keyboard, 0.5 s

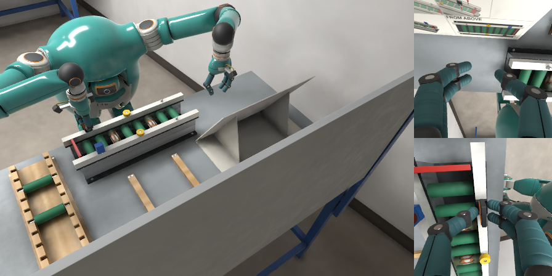R -385 844 793, -6 99 9, -56 -11 82, 13, tips 0 -16 146, 12 15 147, -12 15 147. L 79 792 948, -1 100 1, -82 0 -57, 36, tips 0 27 146, 12 -26 147, -12 -26 147. Base. Camera 984, 4 75 66, 100 -5 0

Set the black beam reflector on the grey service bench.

R> a1 f2 x13 thumb 0 17 -7 index 0 -13 -4 middle 0 -13 -4
